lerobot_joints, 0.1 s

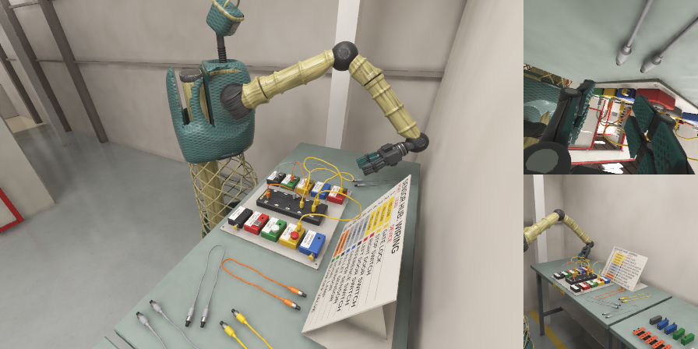R joints 117 20 -32 77 -5 -99 -26, 540 -638 945, -86 23 -45, -26 -97 0, 50. Torso joints 636. Base. Camera -137 -1433 1510, 21 83 -52, 96 -28 -5
{"j1.pos": 117.1, "j2.pos": 19.9, "j3.pos": -31.5, "j4.pos": 77.2, "j5.pos": -5.4, "j6.pos": -98.9, "j7.pos": -25.9, "grip.pos": 45, "t1.pos": 635.9, "forward.pos": 0.0, "left.pos": 0.0, "turn_left.pos": 0.0}

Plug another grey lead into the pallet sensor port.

{"j1.pos": 115.7, "j2.pos": 20.3, "j3.pos": -30.9, "j4.pos": 76.3, "j5.pos": -5.0, "j6.pos": -98.5, "j7.pos": -25.7, "grip.pos": 24, "t1.pos": 635.5, "forward.pos": 0.2, "left.pos": 0.0, "turn_left.pos": 0.0}
